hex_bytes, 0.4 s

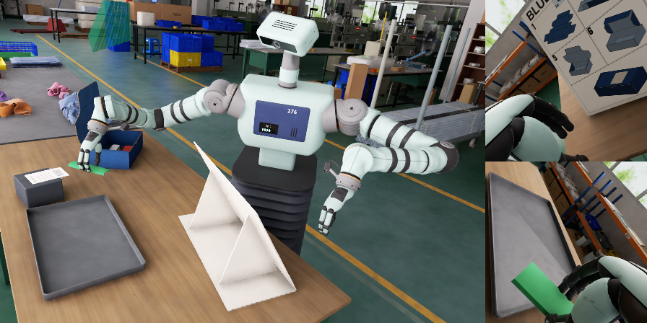R -446 536 1061, 0 100 0, -33 0 -94, 27, tips 13 20 104, 18 59 105, 4 60 105. L 280 520 796, 0 100 0, 57 0 82, 32, tips 12 -17 104, 18 -61 105, 4 -62 105. Base. Camera 1462, 4 40 91, 100 -10 0

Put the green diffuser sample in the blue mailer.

7B15F480F8097FFB8CD8280E8088058008008008008008008008008008008008009B0800800800800800800800800800800800800
